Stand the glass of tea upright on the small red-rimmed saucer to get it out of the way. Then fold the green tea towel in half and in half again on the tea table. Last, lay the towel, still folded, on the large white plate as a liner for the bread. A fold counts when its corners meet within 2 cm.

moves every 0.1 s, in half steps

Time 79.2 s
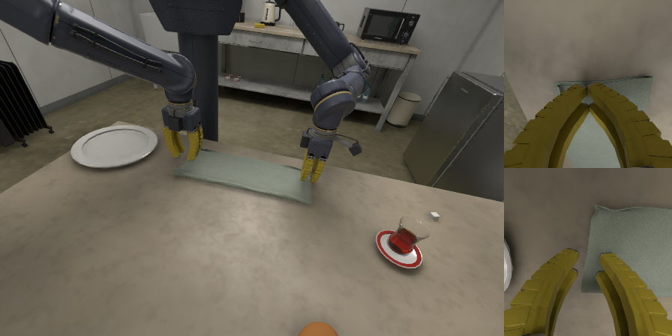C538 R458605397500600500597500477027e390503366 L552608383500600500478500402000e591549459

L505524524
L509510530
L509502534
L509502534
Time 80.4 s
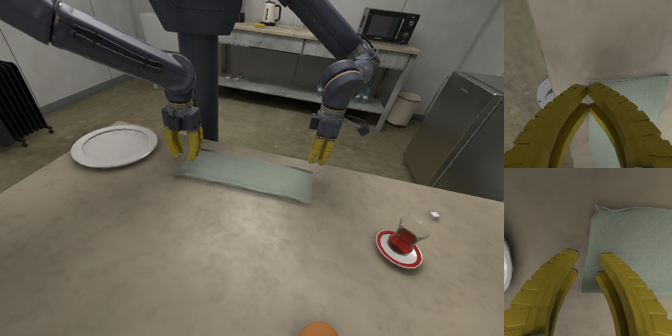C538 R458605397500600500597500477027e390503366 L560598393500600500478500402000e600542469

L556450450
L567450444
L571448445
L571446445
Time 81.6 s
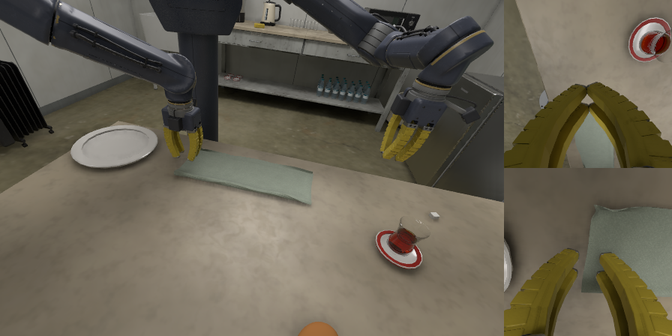C538 R458605397500600500597500477027e390503366 L593572367500600500478500402000e602525452

hold
hold
R503508497499500497500
R508518497499500493500
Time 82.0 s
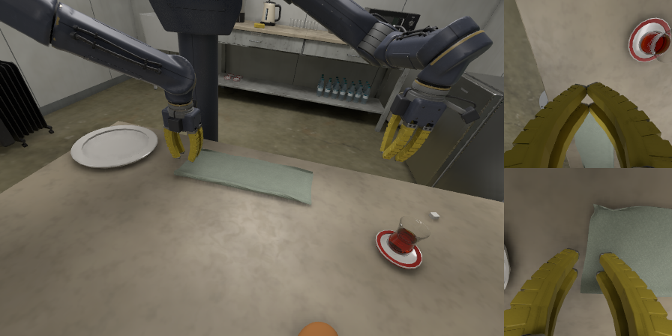C538 R459606397502600500597498477027e390504366 L593573367500600500478500402000e602525452

R508522497499500493500
R506522496498500495500
R503520497
R501516498
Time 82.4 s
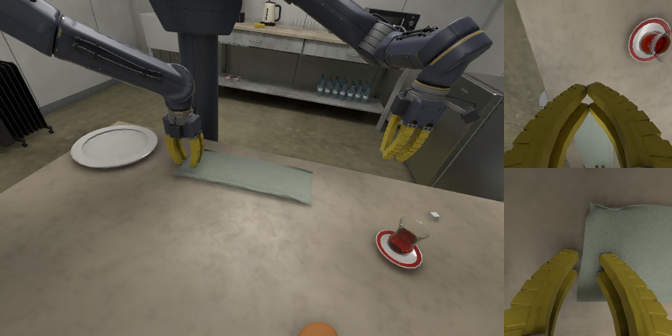C538 R460611396505600499597495477027e389508367 L593573367500600500478500402000e602525452

R500508500
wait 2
R500506500500500500472
R501508498
hold
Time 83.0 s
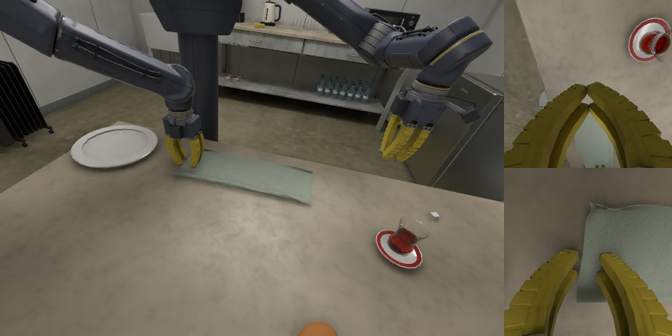C538 R460611396504600499597495477027e389508368 L593572367500600500478500402000e602525452

R500508500
R503510499
R502508501
hold
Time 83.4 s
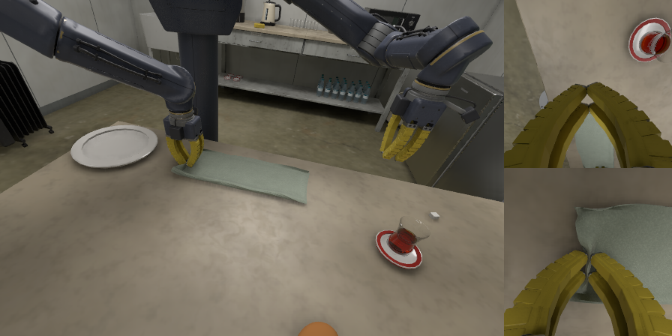C538 R460612396505600499597495477002e389509368 L593572367500600500478500402000e602525452

hold
hold
hold
R506494501
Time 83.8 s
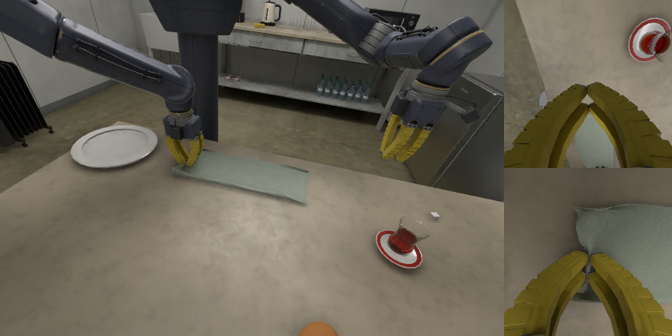C538 R460611396505600499597495477001e389509368 L593572367500600500478500402000e602525452

R514478497
R522462494
R525454493
R521458496
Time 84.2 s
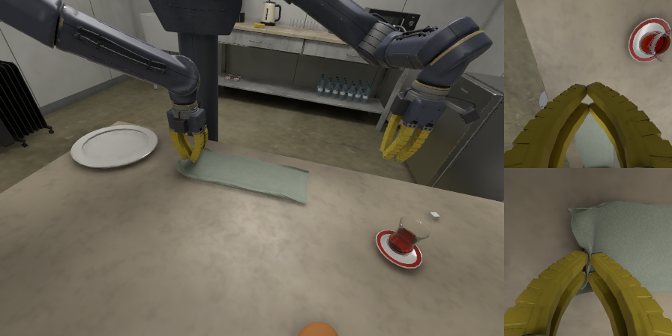C538 R464604395505600499597495477001e392504366 L593573367500600500478500402000e602525452

R517468496
R510482498
hold
hold
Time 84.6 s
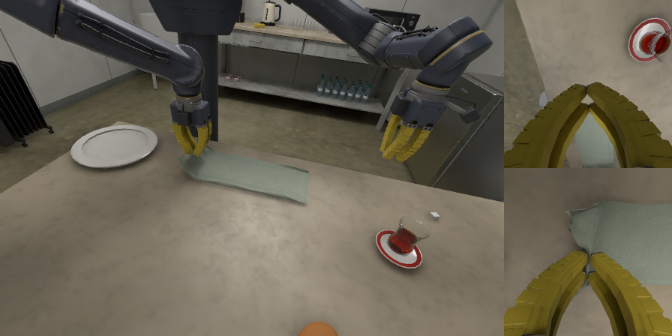C538 R467600395505600499597495477001e393501366 L593573367500600500478500402000e602525452

hold
hold
hold
hold
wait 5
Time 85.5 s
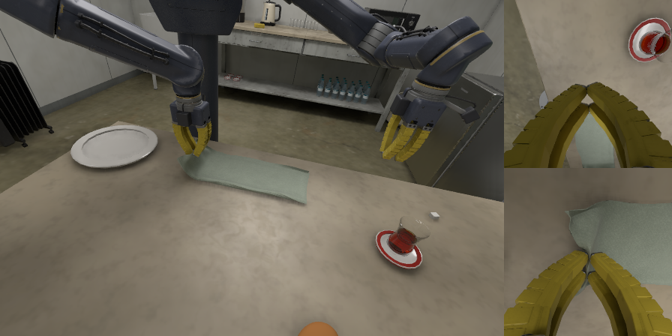C538 R466600395505600499597495477001e393501366 L593573367500600500478500402000e602525452

hold
hold
hold
hold
hold
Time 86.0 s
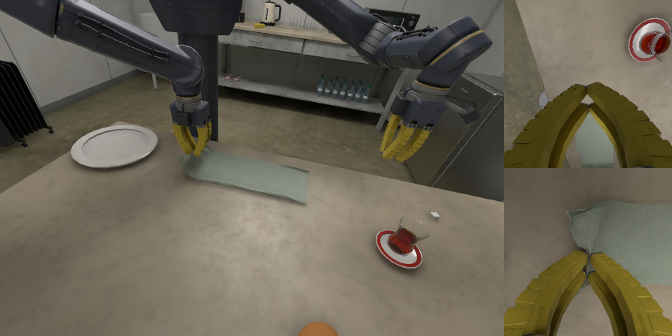C538 R466600395505600499597495477001e393501366 L593573367500600500478500402000e602525452

hold
hold
hold
hold
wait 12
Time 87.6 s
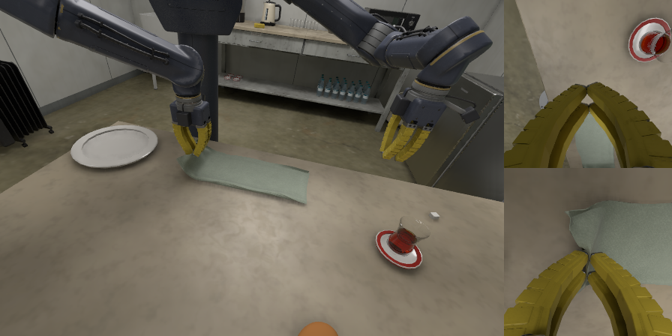C538 R466600395505600499597495477001e393501366 L593573367500600500478500402000e602525452

hold
hold
hold
hold
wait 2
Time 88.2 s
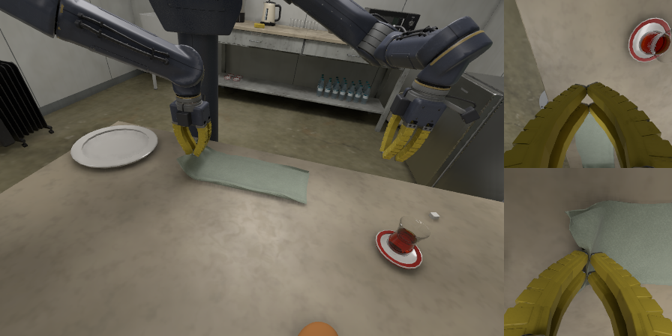C538 R466600395505600499597495477001e393501366 L593573367500600500478500402000e602525452

hold
hold
hold
hold
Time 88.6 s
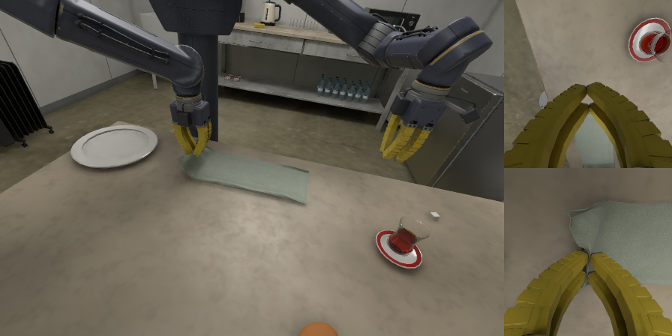C538 R466600395505600499597495477001e393501366 L593573367500600500478500402000e602525452

hold
hold
hold
hold
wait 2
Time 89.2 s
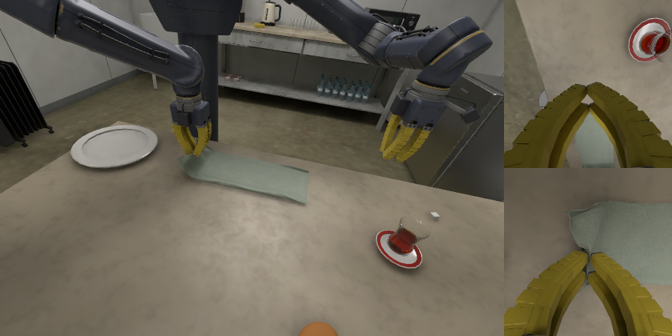C538 R466600395505600499597495477001e393501366 L593573367500600500478500402000e602525452

hold
hold
hold
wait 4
R514488497
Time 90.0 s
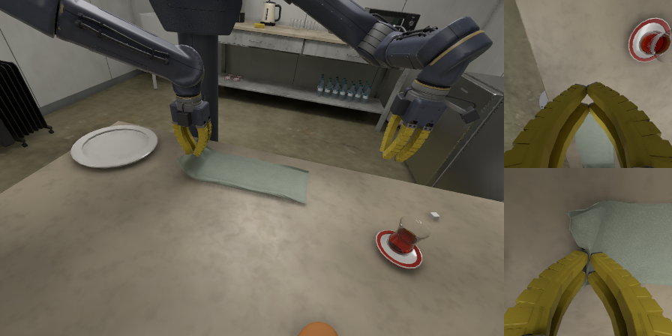C538 R466600395505600499597495477001e393501366 L593573367500600500478500402000e602525452

R531472494499500497500
R548458490 L500500500
R557448489499500497500
R566440487
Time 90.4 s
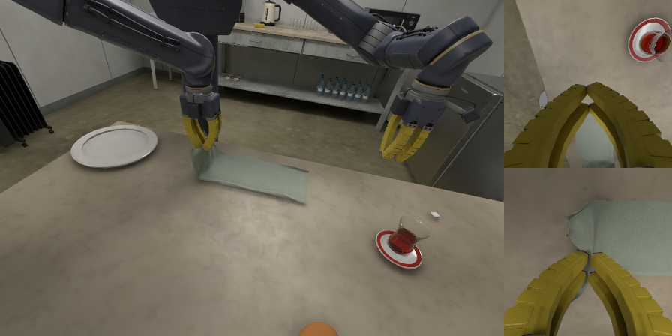C538 R476591393506600498597493477001e400495365 L593572367500600500478500402000e602525452

R570438484496500498500
R570438484
R571438487499500497500
R574440486497502497500
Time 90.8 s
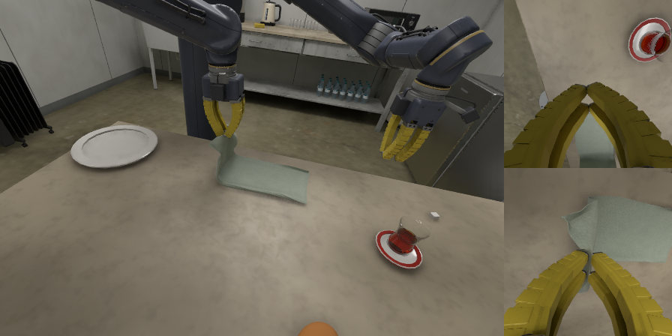C538 R491577389507600496597492477001e412486365 L593572367500600500478500402000e602525452

R577448483497500497500
R584470481497500497500
R588494481
R586522482497500497500
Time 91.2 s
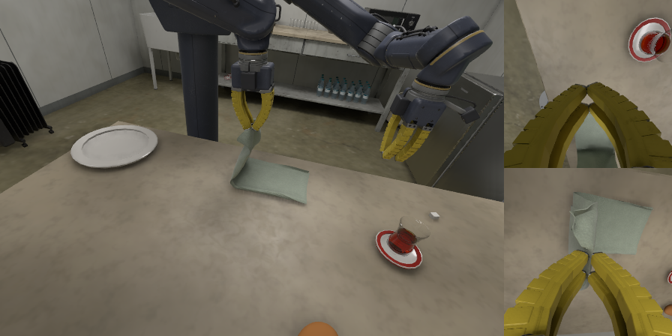C538 R510571386509599495597490477000e426483368 L593572367500600500478500402000e602525452

R581544482e564548523
R574558484497500497500
R572564485
R567568485497500497500
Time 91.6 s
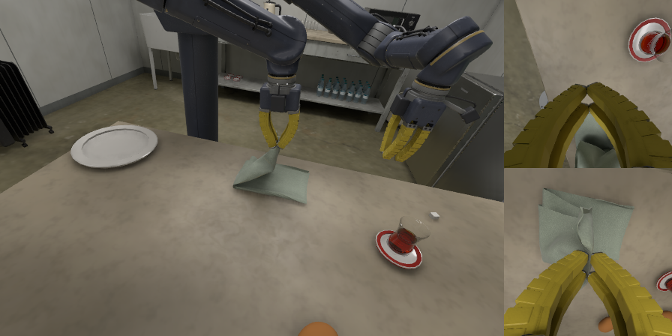C538 R527582382510599494597489477000e441493374 L593572367500600500478500402000e602525452

R563572485
R555570489
R545562491
R534548493
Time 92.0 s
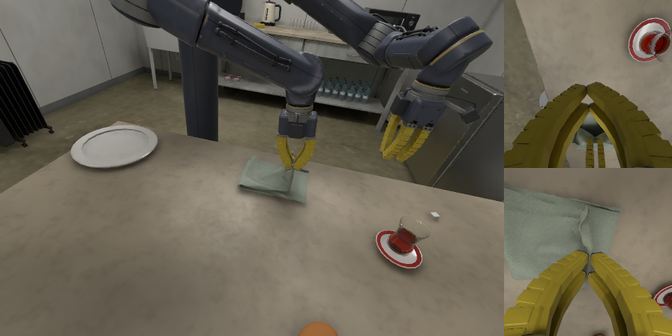C538 R539596379511599494597488477001e453505382 L593572367500600500478500402000e602525452

R522534494
R510518496
hold
hold
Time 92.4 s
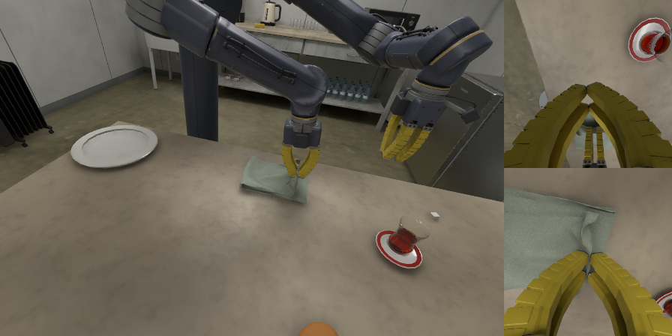C538 R542601379511599493597487477001e456509386 L593572367500600500478500402000e602525452

hold
R500500500498500499500
hold
hold
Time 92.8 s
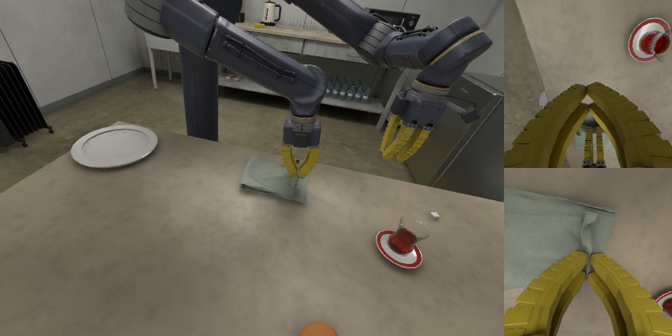C538 R542601379512599492596487477001e456509385 L593572367500600500478500402000e602525452

hold
hold
hold
hold
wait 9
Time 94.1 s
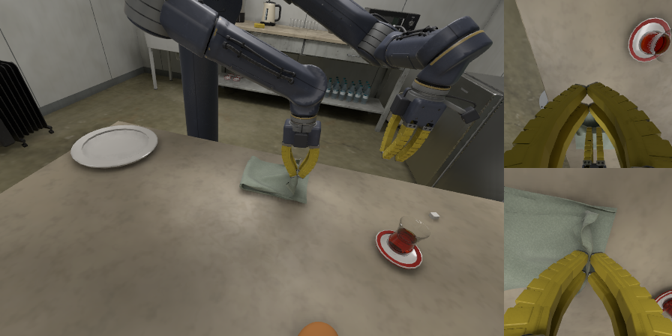C538 R542601379512599492596487477001e456509385 L593572367500600500478500402000e602525452

hold
hold
hold
hold
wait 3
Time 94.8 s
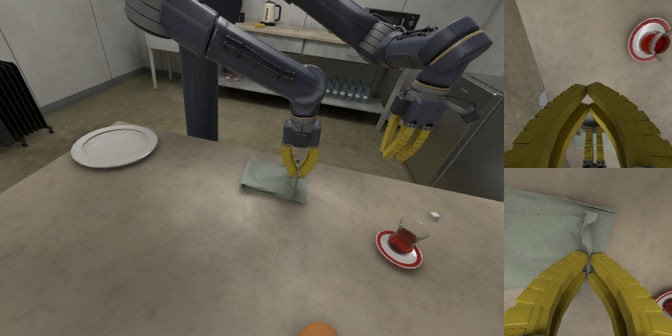C538 R542601379512599492596487477001e456509385 L593572367500600500478500402000e602525452

hold
hold
hold
hold
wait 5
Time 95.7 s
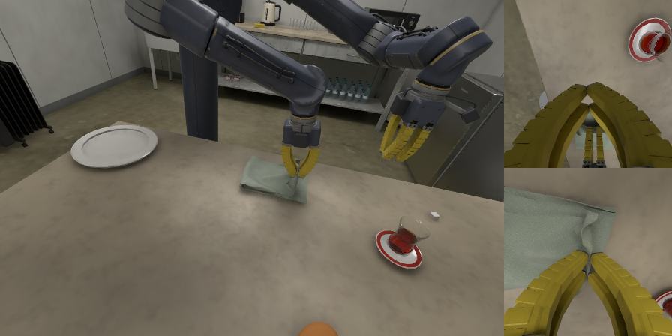C538 R542601379512599492596487477001e456509385 L593572367500600500478500402000e602525452

hold
hold
hold
hold
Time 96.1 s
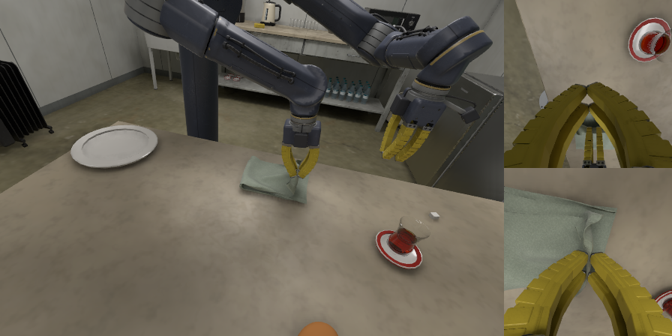C538 R542601379512599492596487477001e456509385 L593572367500600500478500402000e602525452

hold
hold
hold
hold
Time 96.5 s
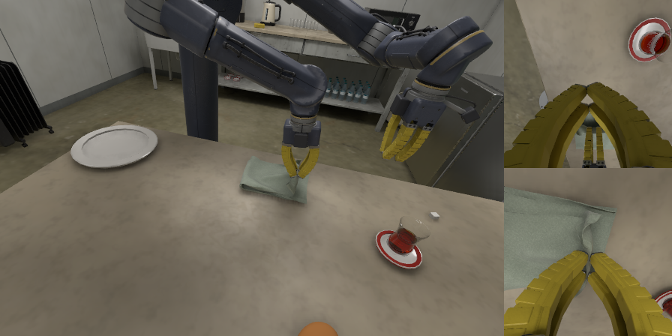C538 R542601379512599492596487477001e456509385 L593572367500600500478500402000e602525452

hold
hold
hold
hold
hold
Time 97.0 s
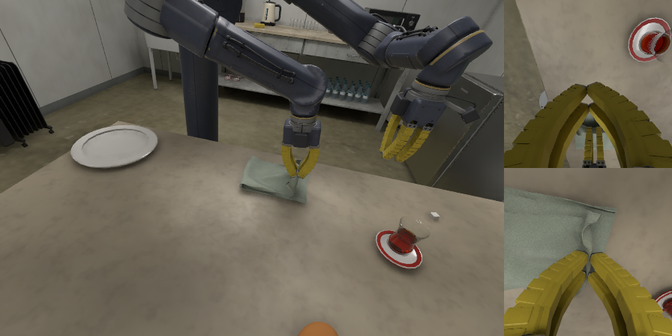C538 R542601379512599492596487477001e456509385 L593572367500600500478500402000e602525452

hold
hold
hold
hold
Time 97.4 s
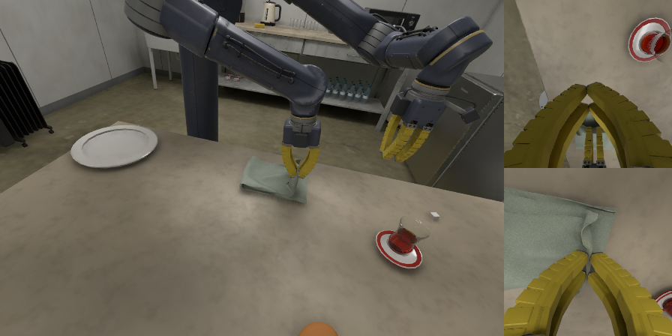C538 R542601379512599492596487477001e456509385 L593572367500600500478500402000e602525452

hold
hold
hold
hold
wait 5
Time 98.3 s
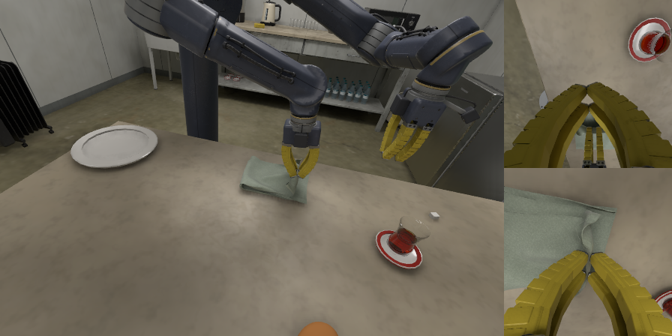C538 R542601379512599492596487477001e456509385 L593572367500600500478500402000e602525452

hold
hold
hold
hold
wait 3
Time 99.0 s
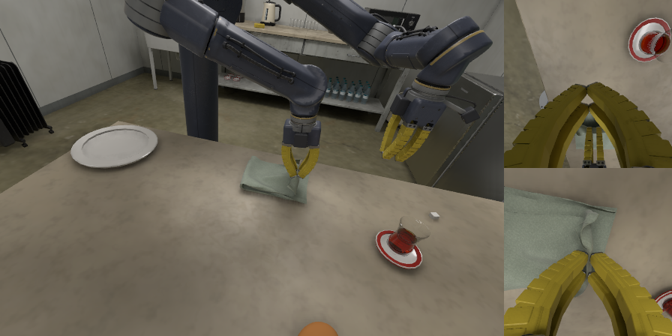C538 R542601379512599492596487477001e456509385 L593572367500600500478500402000e602525452

hold
hold
hold
hold
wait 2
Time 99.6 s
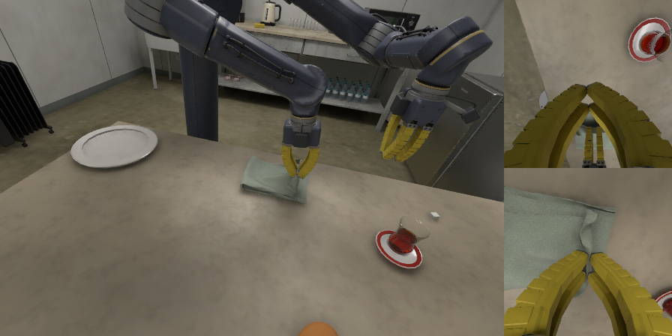C538 R542601379512599492596487477001e456509385 L593572367500600500478500402000e602525452

hold
hold
hold
hold
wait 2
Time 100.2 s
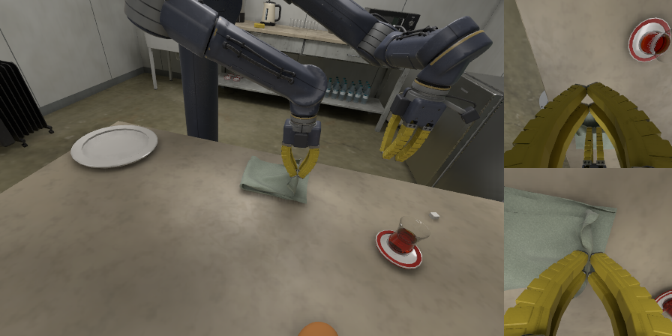C538 R542601379512599492596487477001e456509385 L593572367500600500478500402000e602525452

hold
hold
hold
hold
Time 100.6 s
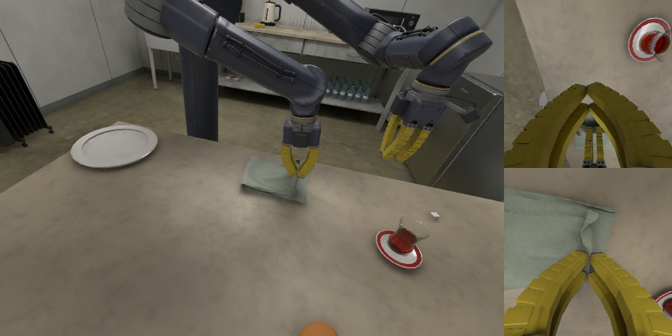C538 R542601379512599492596487477001e456509385 L593572367500600500478500402000e602525452

hold
hold
hold
hold
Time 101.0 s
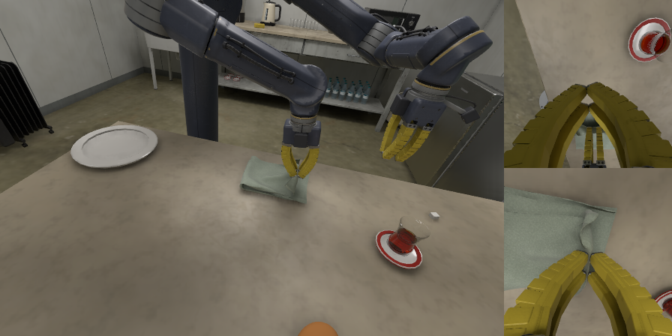C538 R542601379512599492596487477001e456509385 L593572367500600500478500402000e602525452

hold
hold
hold
hold
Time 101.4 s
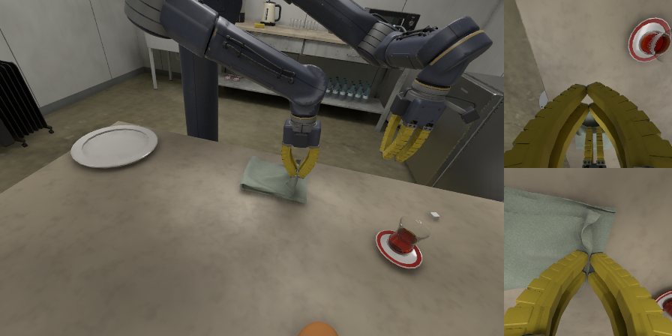C538 R542601379512599492596487477001e456509385 L593572367500600500478500402000e602525452

hold
hold
hold
hold
hold
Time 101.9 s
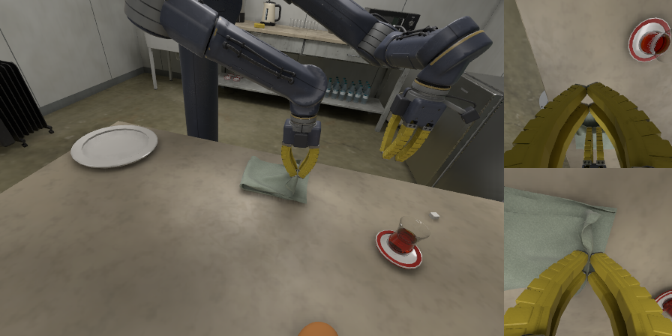C538 R542601379512599492596487477001e456509385 L593572367500600500478500402000e602525452

hold
hold
hold
hold
hold
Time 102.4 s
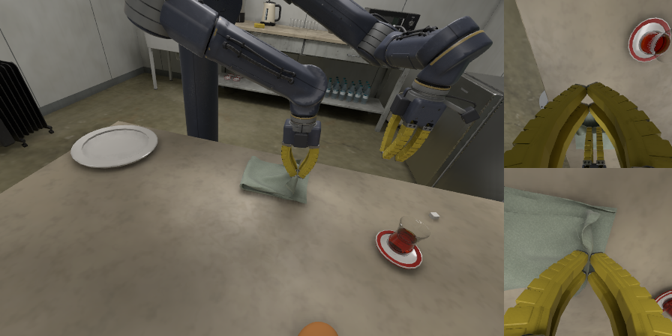C538 R542601379512599492596487477001e456509385 L593572367500600500478500402000e602525452

hold
hold
R508516497
R518532493
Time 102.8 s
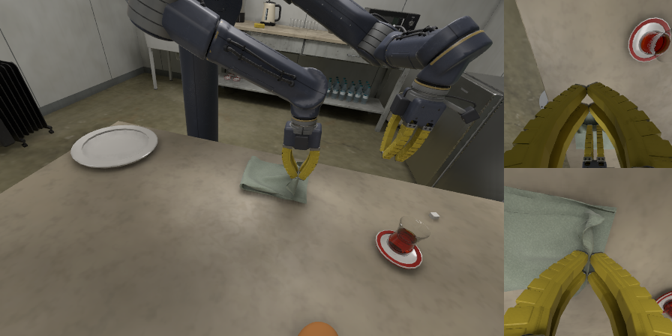C538 R543602378512599492596487477001e457510386 L593572367500600500478500402000e602525452

R522536494
R517528496500500500540
R508516497500502500540
R503504499498500499540
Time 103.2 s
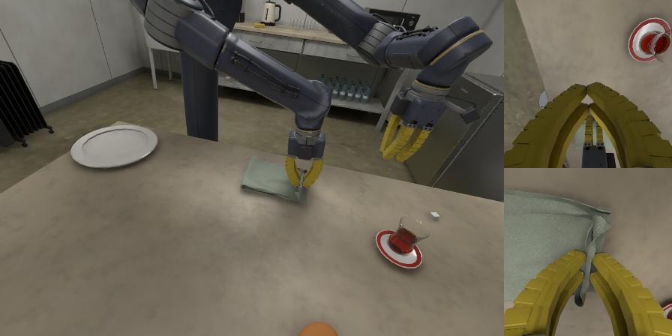C538 R547608377511599493596487476013e461515392 L593572367500600500478500402000e602525452

R500500500498500499540
R500500500500500500539
hold
hold
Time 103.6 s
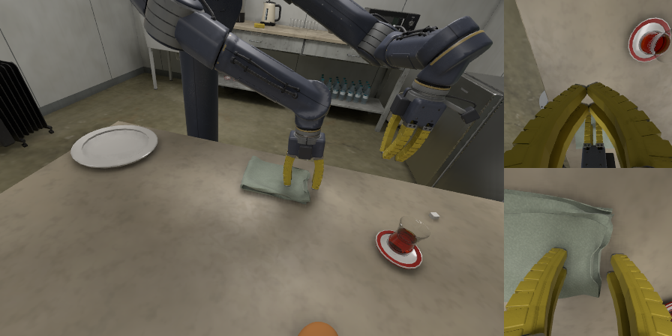C538 R547608377511599492596487477059e461515391 L593572367500600500478500402000e602525452

hold
hold
hold
R500478500
R498456499500500500496
